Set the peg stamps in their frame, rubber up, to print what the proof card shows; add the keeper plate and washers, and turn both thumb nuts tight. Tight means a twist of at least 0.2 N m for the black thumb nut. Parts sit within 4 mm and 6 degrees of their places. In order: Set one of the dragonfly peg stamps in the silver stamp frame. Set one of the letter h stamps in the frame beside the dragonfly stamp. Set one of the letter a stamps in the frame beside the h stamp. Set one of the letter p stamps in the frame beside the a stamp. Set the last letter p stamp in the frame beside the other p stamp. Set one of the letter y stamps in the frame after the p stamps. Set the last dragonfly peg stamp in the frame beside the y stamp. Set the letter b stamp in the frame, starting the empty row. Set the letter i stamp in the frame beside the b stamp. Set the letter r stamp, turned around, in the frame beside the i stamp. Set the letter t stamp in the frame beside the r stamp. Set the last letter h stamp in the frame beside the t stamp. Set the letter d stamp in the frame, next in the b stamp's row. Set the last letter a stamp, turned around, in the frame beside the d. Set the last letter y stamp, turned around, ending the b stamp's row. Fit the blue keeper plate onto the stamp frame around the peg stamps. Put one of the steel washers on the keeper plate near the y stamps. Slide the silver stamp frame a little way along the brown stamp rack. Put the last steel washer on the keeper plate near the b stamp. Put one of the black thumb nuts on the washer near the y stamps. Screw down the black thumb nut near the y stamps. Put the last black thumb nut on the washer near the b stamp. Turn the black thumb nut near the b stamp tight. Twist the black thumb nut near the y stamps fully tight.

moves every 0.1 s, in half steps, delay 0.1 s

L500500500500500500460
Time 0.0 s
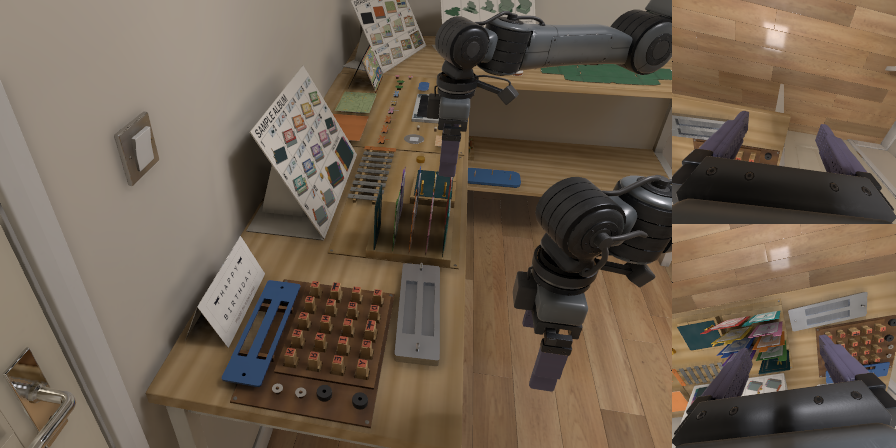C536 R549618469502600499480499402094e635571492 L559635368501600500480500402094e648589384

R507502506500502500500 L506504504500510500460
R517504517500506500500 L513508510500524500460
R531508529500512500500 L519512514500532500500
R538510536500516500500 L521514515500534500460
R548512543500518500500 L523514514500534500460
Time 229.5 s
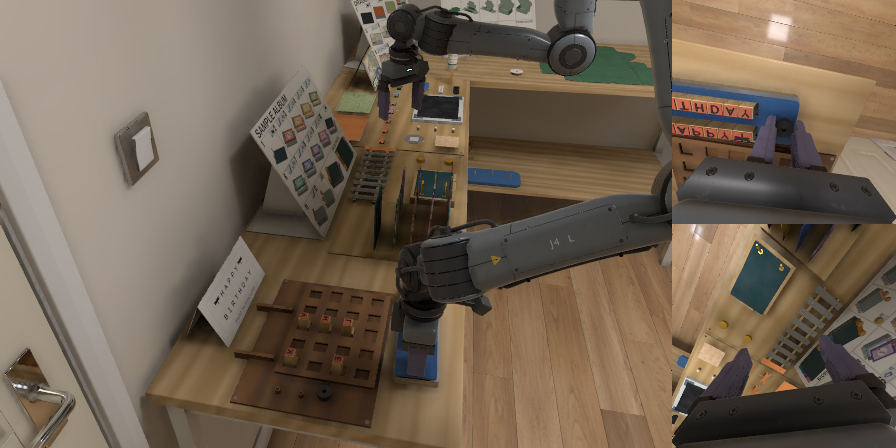C536 R538633558501600498417500445094e624588538 L527676397501600500479500402024e594574369

hold
L499500498500518500500
L499500498500538500500
L499500498500560500500
L500500500498576501500
L500500500500584500500
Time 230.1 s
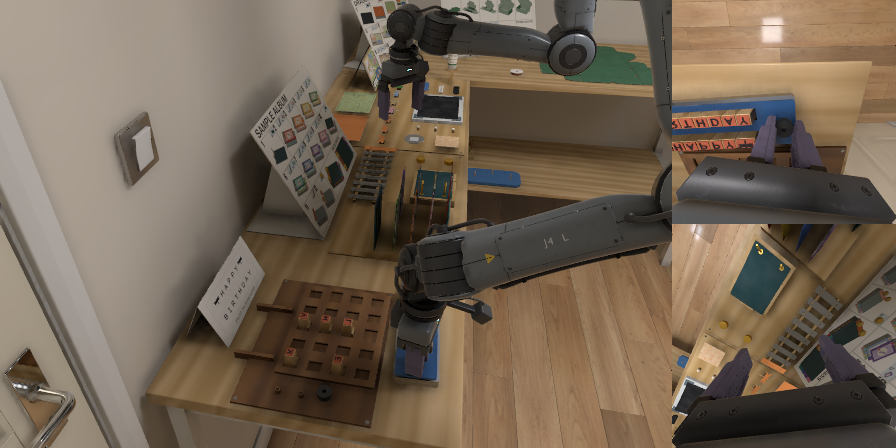C536 R538633558501600498417500445094e624588538 L527676397501600500453500412024e590572365

L500500500500586500500
L499500498500584500500
L499500498500584500500
L499500498500584500500
L499500498500584500500
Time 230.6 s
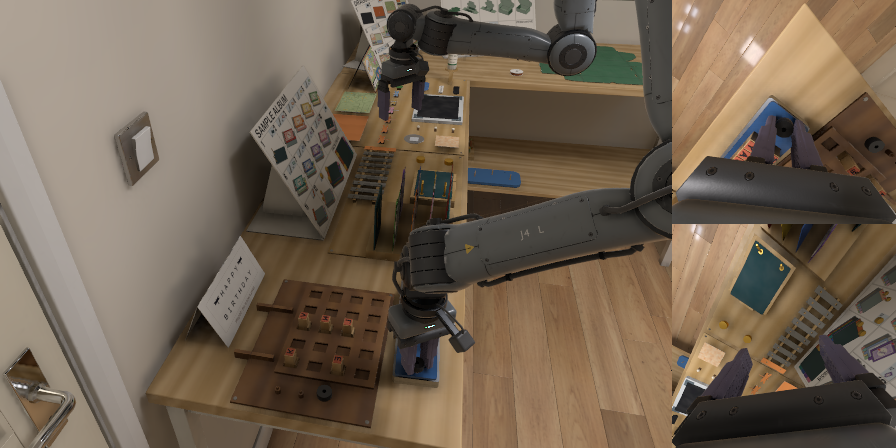C536 R538633558501600498417500445094e624588538 L527676397500600499404500473024e579565356

L498500501500584500500
L497500499500586500500
L497502499500586500500
L497502499500584500500
L497502499500584500500
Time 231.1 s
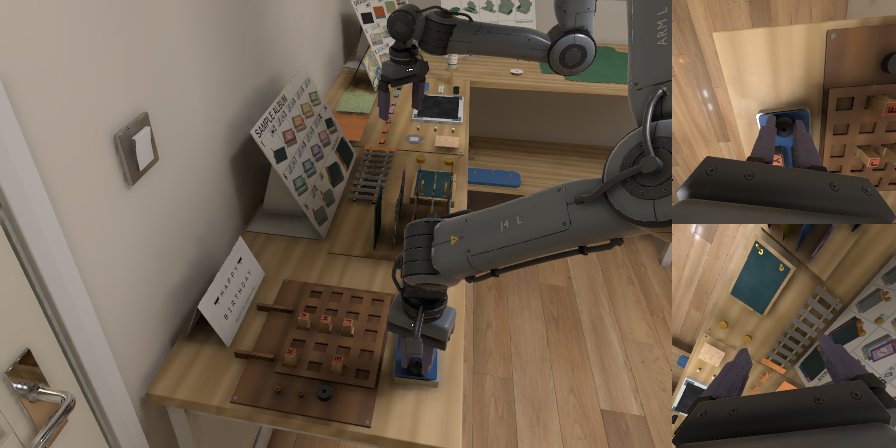C536 R538633558501600498417500445094e624588538 L528676397500600500415500553024e570559352

L497500499498580501500
L497500499498566501500
L498500501500548500500
L498500501500524500500
hold
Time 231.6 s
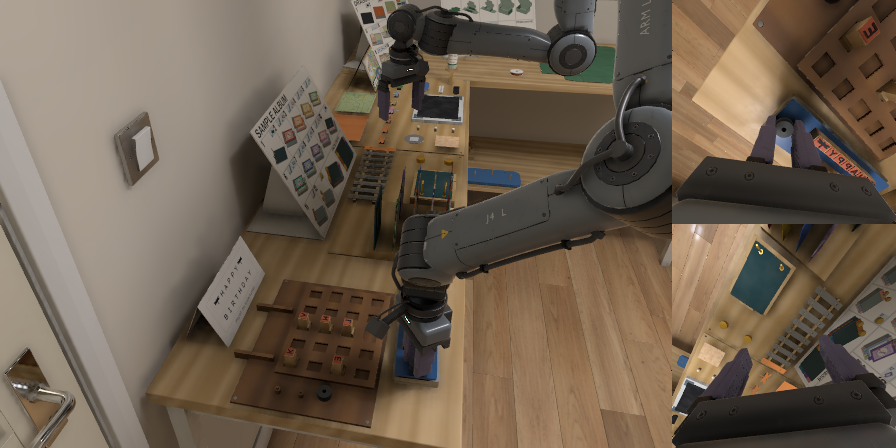C536 R538633558501600498417500445094e624588538 L528676396500600500463500593024e564556350

hold
L498500501500500500515
L498500501500500500512
hold
hold
hold
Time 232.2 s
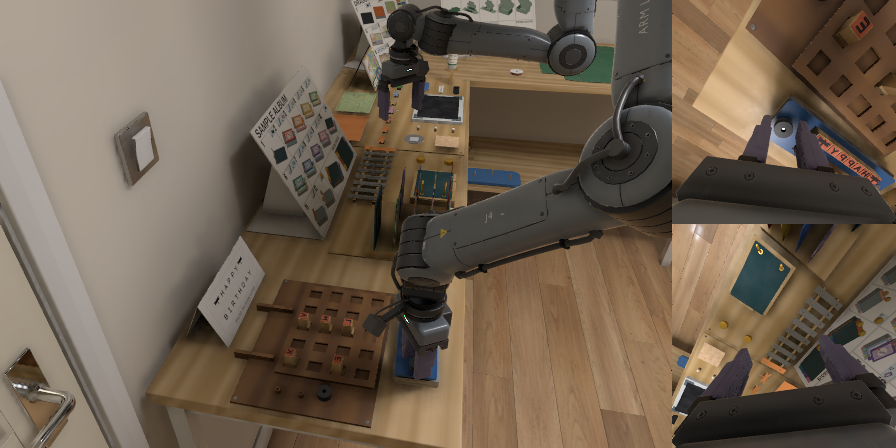C536 R538633558501600498417500445094e624588538 L528676396499600500469500595039e563556350

hold
hold
hold
L500502500
hold
L500502500
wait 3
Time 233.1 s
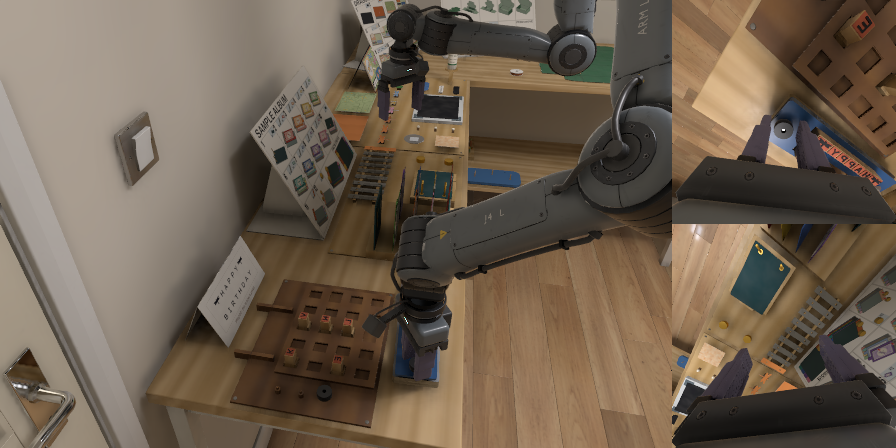C536 R538633558501600498417500445094e624588538 L528676396500600500469500595036e563556351

L500500500500480500500
L500500500500456500500
L500500500500434500500
L500500500500414500500
L500500500500406500500
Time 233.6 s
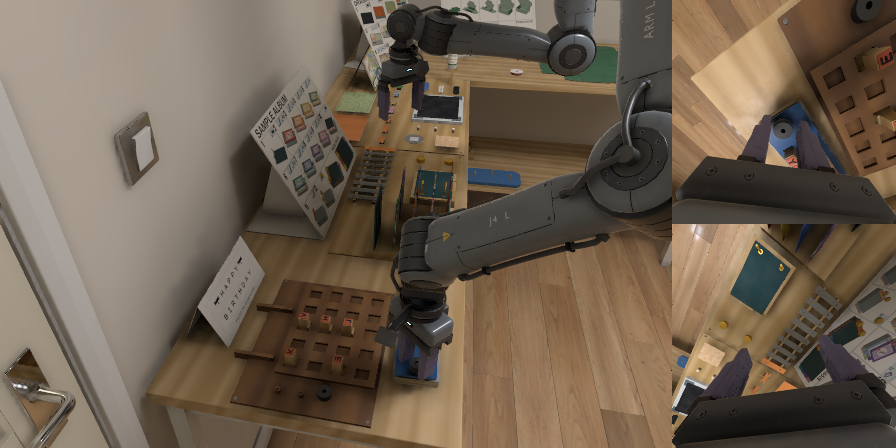C536 R538633558501600498417500445094e624588538 L528676397499600500435499576036e566557351

L502500499500406500500
L500500500500406500500e538522513
L500500500500406500500
L503500501500404500500
L500500500498404501500
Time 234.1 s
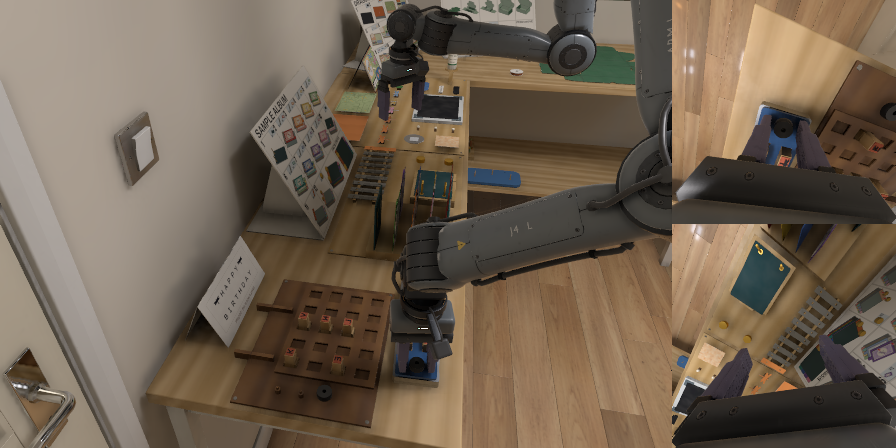C536 R538633558501600498417500445094e624588538 L527676397500600500400500494036e575563354

L500500500499406498500
L500500500500406500500
L500500500500406500500
L501500502500406500500
L500500500500406500500
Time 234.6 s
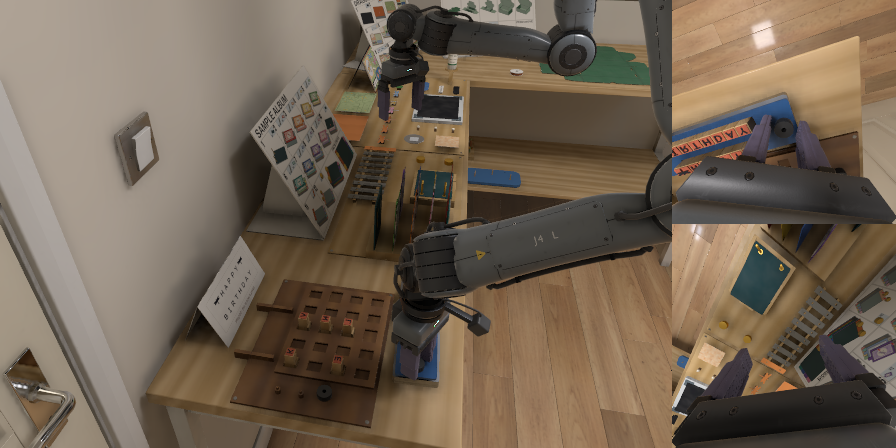C536 R538633558501600498417500445094e624588538 L527676397500600500437500423036e586569361

L500502500500406500500e548532554
L500502500500406500500
L500500500500406500500
L499498498498406501500
L500500500498406501500
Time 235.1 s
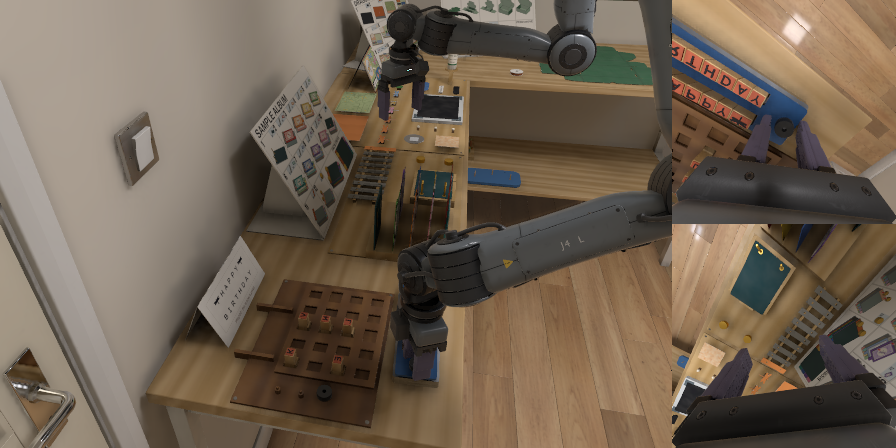C536 R538633558501600498417500445094e624588538 L526676397501600500523500403036e598578376

L501500502500406500500
L498500501500406500500
L498500501500406500500
L500500500500406500500e515510565
L500500500498406501500
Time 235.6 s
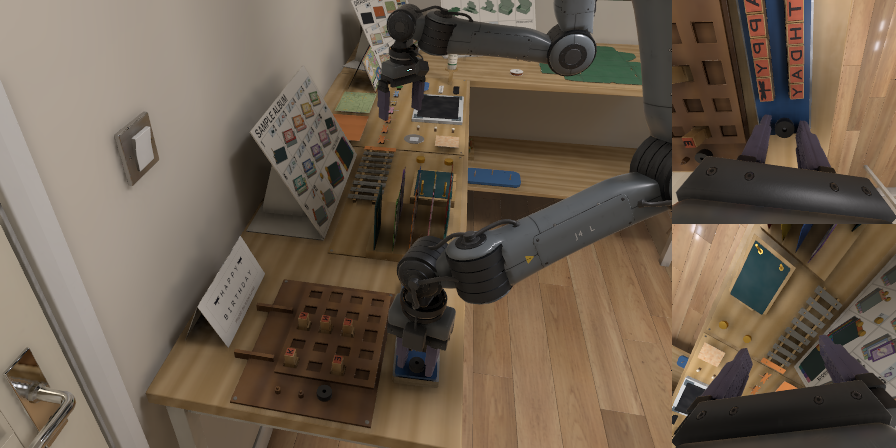C536 R538633558501600498417500445094e624588538 L527676396501600501595500468036e606584398

L497498499498406501500
L498500501500406500500
L498500501500406500500
L500500500498408501500e499500541
L500500500498410501500e499500535
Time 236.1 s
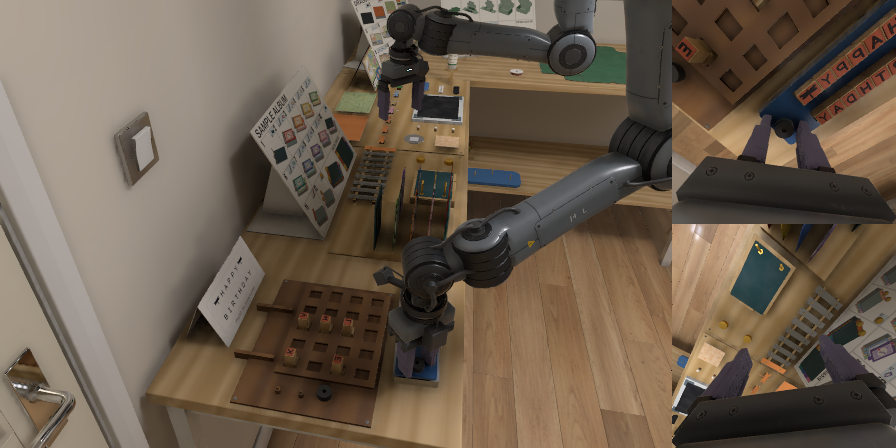C536 R538633558501600498417500445094e624588538 L527676396500600502588499548036e608585416

L499500498498428501500
L498500501500448500500
L499500498499472498500
hold
hold
